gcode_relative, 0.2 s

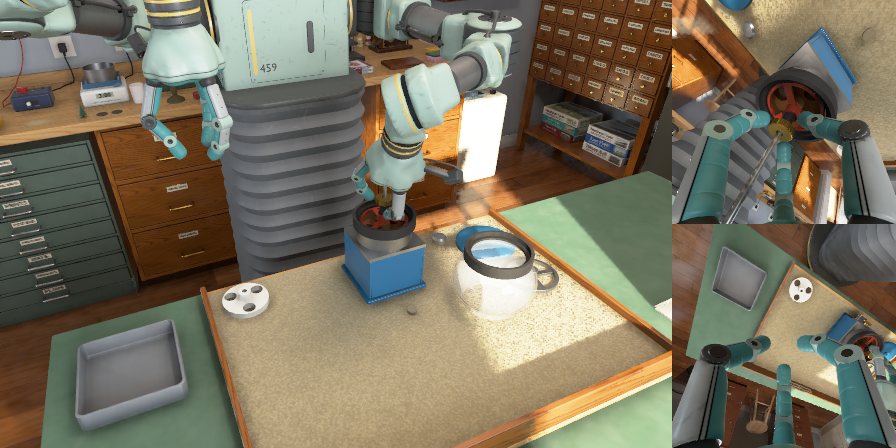R 498 -223 1137, 0 0 -100, -5 100 0, 36, tips 0 -26 147, 22 13 147, -22 13 147. L 461 64 970, -46 7 -88, 87 -14 -47, 38, tips 0 27 146, 23 -13 147, -24 -14 146. Base. Camera 1120 -246 1393, -80 26 -55, 33 94 -3

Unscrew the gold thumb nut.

T1 G91 G1 X0.0 Y0.0 Z0.0 A0.0 B0.0 C0.0 S36.0
T2 G91 G1 X-1.0 Y-1.7 Z0.0 A-0.3 B0.1 C-18.2 S38.6
